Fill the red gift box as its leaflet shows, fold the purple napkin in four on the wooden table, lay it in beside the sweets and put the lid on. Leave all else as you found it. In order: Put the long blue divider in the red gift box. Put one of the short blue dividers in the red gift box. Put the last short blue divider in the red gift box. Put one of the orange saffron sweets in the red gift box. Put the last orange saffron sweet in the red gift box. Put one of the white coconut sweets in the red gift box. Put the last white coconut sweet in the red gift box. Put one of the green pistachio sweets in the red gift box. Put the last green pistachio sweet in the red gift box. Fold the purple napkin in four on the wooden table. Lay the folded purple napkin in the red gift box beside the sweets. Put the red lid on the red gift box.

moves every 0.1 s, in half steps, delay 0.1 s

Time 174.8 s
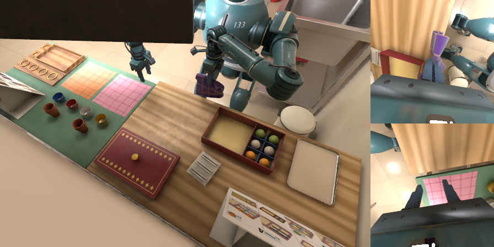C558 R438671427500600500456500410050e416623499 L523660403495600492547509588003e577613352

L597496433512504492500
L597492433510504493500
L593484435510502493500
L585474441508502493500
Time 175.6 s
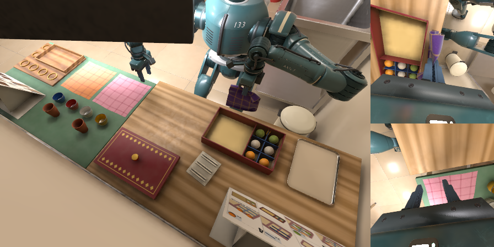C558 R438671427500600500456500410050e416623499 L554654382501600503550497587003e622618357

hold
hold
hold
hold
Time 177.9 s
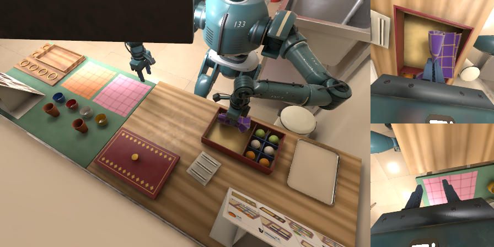C558 R438671427500600500456500410050e416623499 L539676355500600500550500587003e613628354

L483546470e482514497
L486546475e487510498
L487544477
R500500500 L488546481
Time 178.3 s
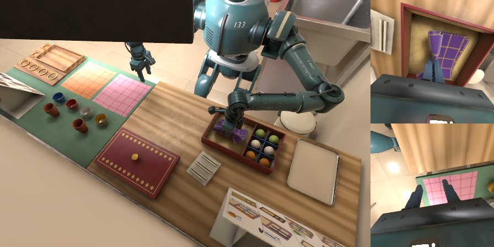C558 R438671427500600500456500410050e416623499 L535686349500600500550500587003e610631353

L491544484
L492534486500500500515
L495518489
L495506489
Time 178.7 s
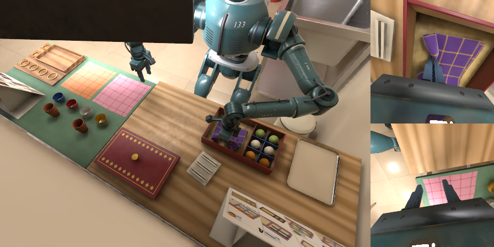C558 R438671427500600500456500410050e416623499 L533694345500600500550500587009e608634353

L492498488
L489492484
L492478488
L496462493
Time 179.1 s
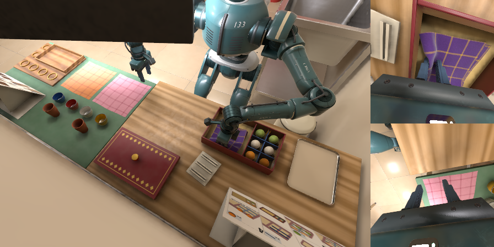C558 R438671427500600500456500410050e416623499 L532693343500600500550500587018e606633353

L499438498
L505422503500500500532
L525428507
L552446512
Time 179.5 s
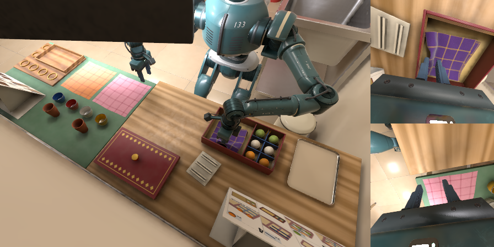C558 R438671427500600500456500410050e416623499 L532679342500600500550500587024e608628353

L572468516
L580486518
L569496515e566492524
L549498510e547490519
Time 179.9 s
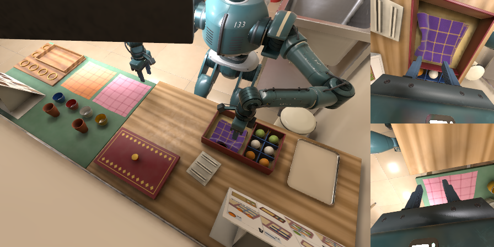C558 R438671427500600500456500410050e416623499 L548673346500600500550500587050e623626357

L525500507
hold
hold
L499500498
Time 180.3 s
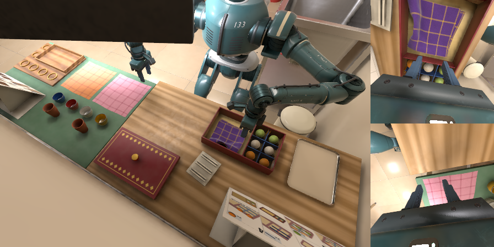C558 R438671427500600500456500410050e416623499 L552673347500600500550500587050e626625359

hold
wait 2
L502500499
L506500500500498500500 B500500498
L511500501 B501499496
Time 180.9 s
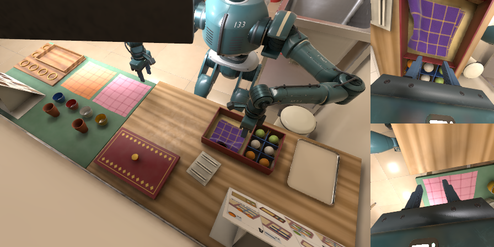C558 R438671427500600500456500410050e416623499 L552673347500600500550500587050e626625359

L513500502500498500500 B501499494
L517500501500496500500 B502498492
L523500501500496500500 B502498490
L528500502500494500500 B502497488
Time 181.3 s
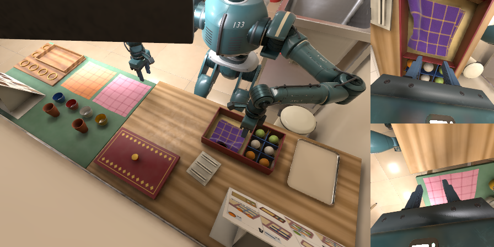C558 R436671429500600500455500411050e416623502 L553673347500600500550500587050e626625359

L532500502500494500500 B502497486
L535500505500494500500 B503497484
L537500504500494500500 B503497482
L542500504500492500500 B504496481
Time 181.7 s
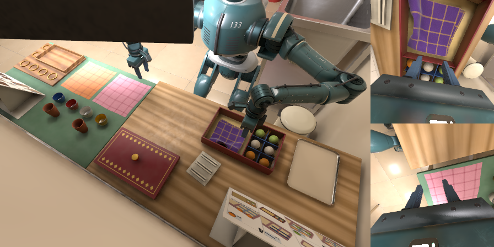C558 R433671434500600500451500413050e416623508 L553673347500600500550500587050e626624359

L546500504500492500500 B504496480
L547500505500492500500 B504496479
L549500504502490499500 B504495478
L552500504502490499500 B504495477
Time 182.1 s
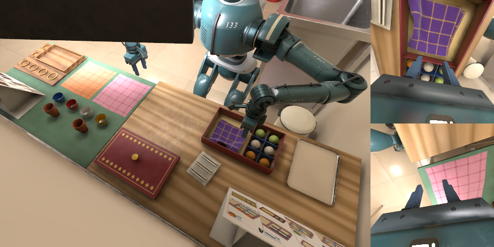C558 R429671441500600500445500416050e416623516 L553673347499600500550501587050e627623359

L553500505499490498500 B504495477
L554500506499490498500 B504495476
L554500505500490500500 B504495476
L555500506500492500500 B505495475
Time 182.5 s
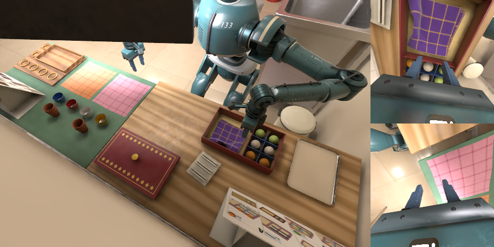C558 R424671449500600500440500420050e417623525 L553673347500600500549500587050e626621361

L556500506500492500500 B505495476
L553502504500490500500 B504495476
L551500505502490499500 B504495477
L551500506502490499500 B504496477
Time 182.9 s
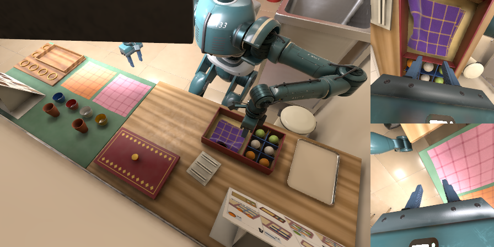C558 R420671457500600500434500425050e419623533 L553673347500600500549501587050e626619365

L548500505500492500500e538494545 B504496478
L548502504500492500500e537498545 B504496479
L544500504500492500500 B504496480
L540500504500492500500 B503496482
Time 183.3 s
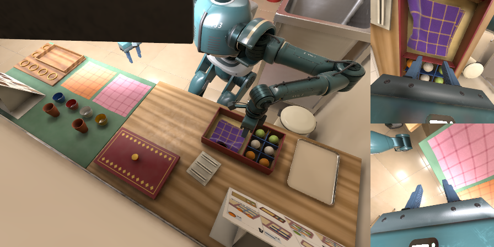C558 R417671465500600500429500429050e421623541 L553673347500600500549500587050e625618369

L537500503500494500500 B503496483
L535500504500494500500 B503497485
L530500502502494499500 B503498486
L526500500 B502498489
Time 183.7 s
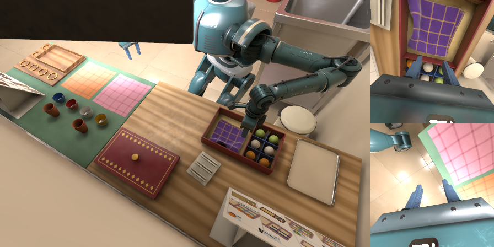C558 R415671471500600500426500433050e423623546 L553673347500600500550500587050e623617372

L521500501500496500500 B501498490
L517500502 B501498492
L513500503500498500500 B501499494
L508502501
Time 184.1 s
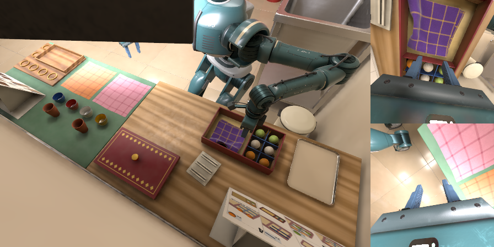C558 R415671475500600500424500435050e424623549 L552673347500600500550500587050e622616374

hold
hold
hold
E502500
E519500
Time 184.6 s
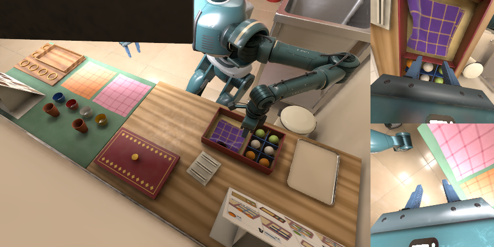C558 R415671475500600500424500435050e424623549 L553673347500600500550500587050e623616375

E548500
E578500
E593500
E586500
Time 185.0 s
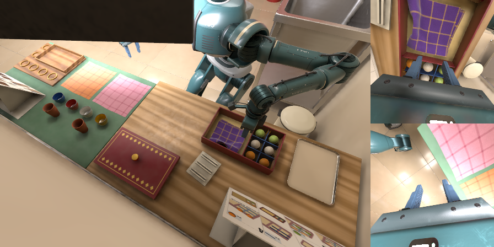C558 R415671475500600500424500435050e424623549 L553673347500600500550500587050e623616374

E559500
hold
hold
hold
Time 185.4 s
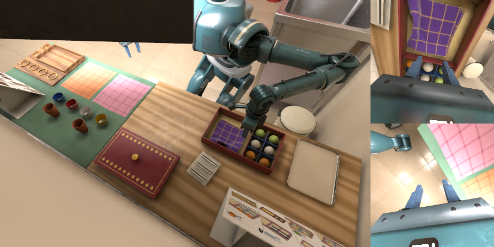C558 R415671475500600500424500435050e424623549 L553673347500600500550500587050e623616374

hold
hold
hold
L481500496
L457502492
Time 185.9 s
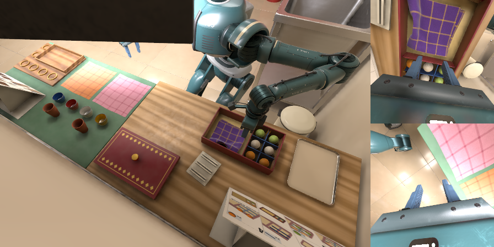C558 R415671475500600500424500435050e424623549 L551673347500600500550500587050e622616373

L424504485
L397504481
L380506479
L374506479500498500500
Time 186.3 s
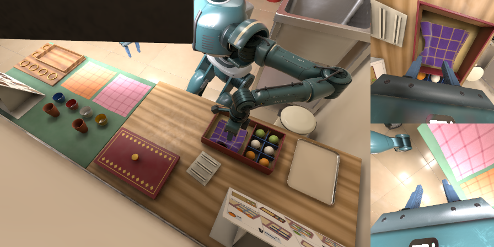C558 R415671475500600500424500435050e424623549 L531674343500600501550499587050e605619354

L371506477
L371506477
L371506477498500500500e375516452
L371506477
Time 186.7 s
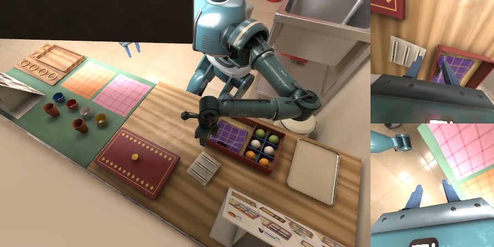C558 R415671475500600500424500435050e424623549 L504676338501600501549499587050e578625340

L369504478
L371508477
L371506475499498502500
L371506475
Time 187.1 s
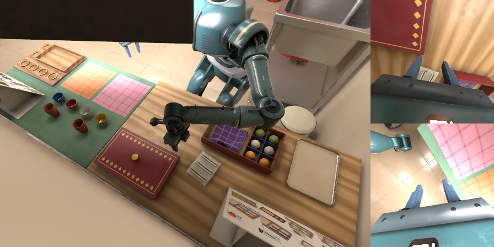C558 R415671475500600500424500435050e424623549 L476677333501600501548499588050e550627337

L371504475e372496524
L375504476498500500500e369490537
L386504478
L398504479
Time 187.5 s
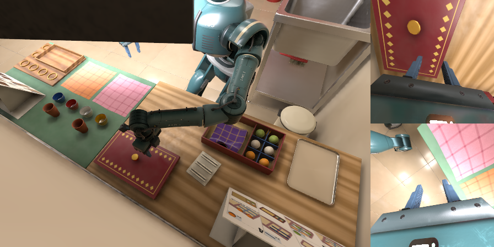C558 R415671475500600500424500435050e424623549 L450678328501600501548499588050e522626344

L418504483
L437502486
L462500488
hold
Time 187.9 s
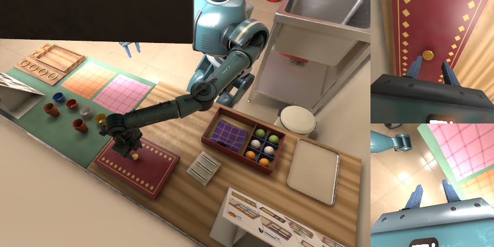C558 R415671475500600500424500435050e424623549 L436679326501600501548499588050e503625357

hold
hold
hold
hold
hold
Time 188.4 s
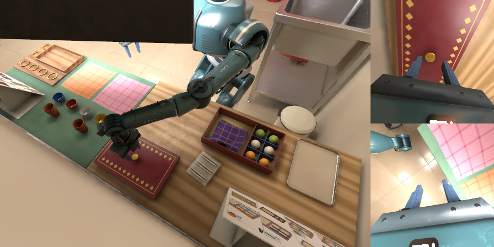C558 R415671475500600500424500435050e424623549 L436679325500600500548500588050e503624357

L499516496
L496530493
L497538495
L497536497
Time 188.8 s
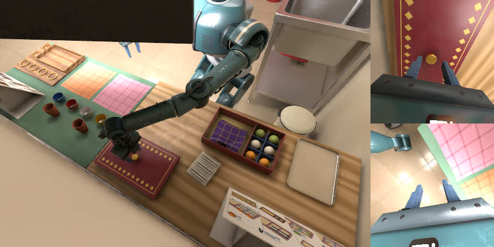C558 R415671475500600500424500435050e424623549 L435684324500600500548500588050e501627359

L500534498
L500530498
L500518498
hold
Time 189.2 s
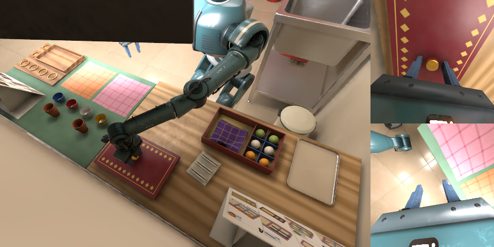C558 R415671475500600500424500435050e424623549 L435690324500600500548500588050e500629361

hold
L500500500500500500460
L500500500500500500460
L500500500500500500460
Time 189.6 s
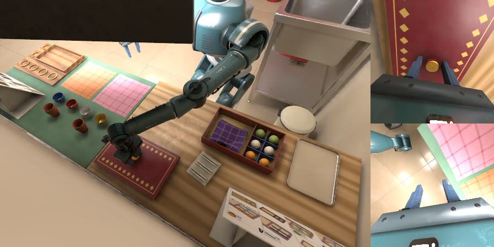C558 R415671475500600500424500435050e424623549 L435691324500600500548500588039e500629361

L500500500500500500461
hold
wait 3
L500484500
L500468500
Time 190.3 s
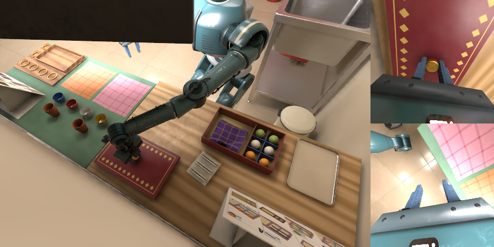C558 R415671475500600500424500435050e424623549 L435690324500600500548500588029e500629361

L500452500
L500440502
L511428502
L522424505e542466459
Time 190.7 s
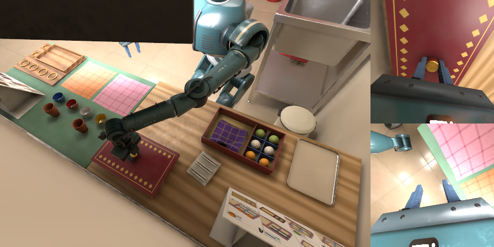C558 R415671475500600500424500435050e424623549 L435680324500600500548500588029e503624357

L545446508e569482443
L564474511e588498436
L583492513e600506437
L599496518
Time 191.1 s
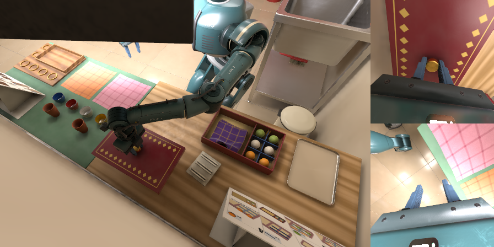C558 R415671475500600500424500435050e424623549 L446670326500600499548501588029e521622345

L614500522
L622500522
L622498522502502500500
L623498524
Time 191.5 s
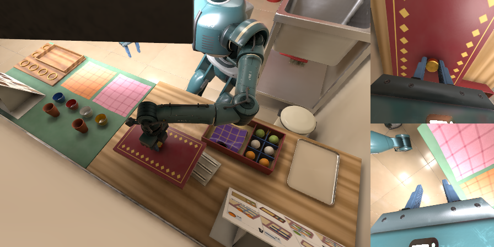C558 R415671475500600500424500435050e424623549 L470670331500600499548501588029e548625337

L625498524
L625500524e625490507
L624500522
L622498522
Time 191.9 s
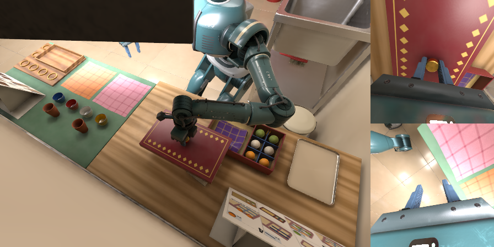C558 R415671475500600500424500435050e424623549 L496670336500600500549501587029e574623339

L622498522
L624498522502502500500
L624498522
L624498522
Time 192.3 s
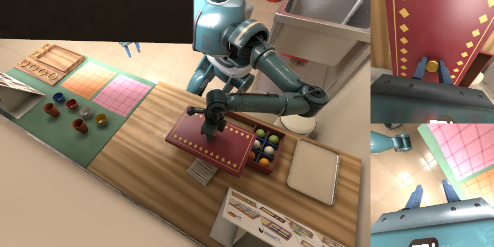C558 R415671475500600500424500435050e424623549 L523670341499600500550500587029e600620350

L622500522
L614500522e596486601
L595504519e571492590
L556518509e540494556
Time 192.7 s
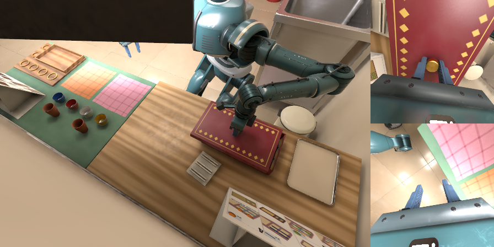C558 R415671475500600500424500435050e424623549 L547670346499600500550500587029e621617371

L523524503e513496521
L506514499
hold
L500498500
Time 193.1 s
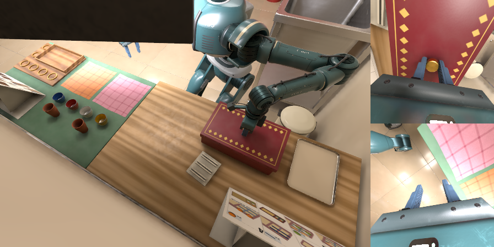C558 R415671475500600500424500435050e424623549 L553674347500600500550500587029e622616374

hold
hold
L498500500500502500500
L498504500
L498508499498502499500
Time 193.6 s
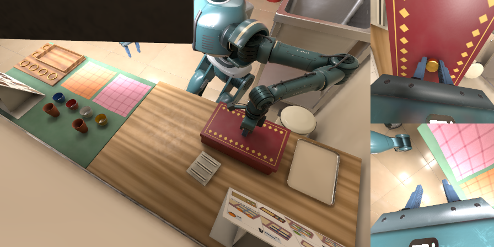C558 R415671475500600500424500435050e424623549 L552674347500600500550500586029e622616374

L500510498
L500510500500500500500
L500508502
L500508500
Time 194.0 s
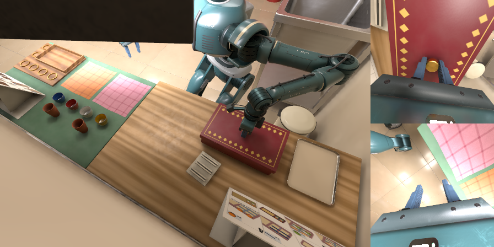C558 R415671475500600500424500435050e424623549 L552676347500600500551500586029e622616373

L500510500
L500510500
L500510500
L500508500
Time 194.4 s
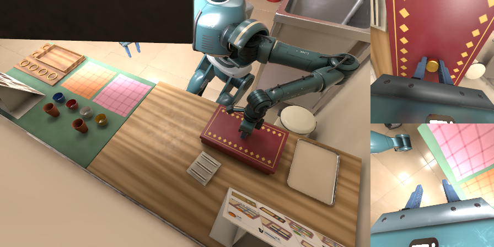C558 R415671475500600500424500435050e424623549 L552679347500600500551500586029e622616373

L500508500
L500510500
L500510500
L500512500
